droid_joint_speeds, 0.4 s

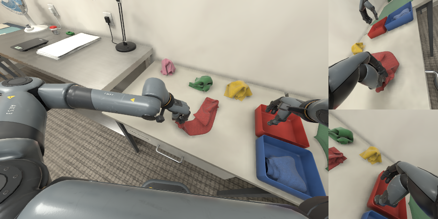R joints 110 134 -115 131 -114 54 -133, 431 -407 934, 8 -3 -100, 92 -37 8, 47, tips 17 15 123, 26 78 124, 6 78 124, -15 79 121. L joints 67 59 -76 135 63 -48 23, 412 -33 866, 0 0 -100, -30 95 0, 0, tips 16 -50 119, 24 -53 124, 6 -55 123, -13 -50 121. Torso joints 567. Base. Head 6 52. Camera 125 8 1315, 61 6 -79, 10 -99 0

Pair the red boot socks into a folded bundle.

[0.00, 0.00, 0.00, 0.00, 0.00, 0.00, 0.00, 0.51, 0.000, 0.000, 0.000, 0.000, 0.000, 0.000, 0.000, 0.000, 0.000, 0.000, 0.000, 0.000, 0.02, -0.02, 0.01, -0.02, 0.01, -0.02, 0.02, 1.00, 0.000, 0.000, 0.000, 0.000, 0.000, 0.000, 0.000, 0.000, 0.000, 0.000, 0.000, 0.000, 0.000, 0.000, 0.000, 0.000, 0.00, 0.00]
